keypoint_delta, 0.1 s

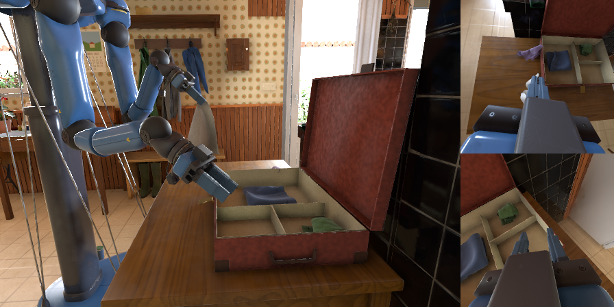R -13 223 542, 76 57 -31, -38 0 -93, 40. L -114 41 1024, 71 70 -9, -12 0 -99, 2. Base. Camera 388, -1 24 97, 100 2 0

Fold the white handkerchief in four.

R500500500 L500500500500500504499500495 B500500500
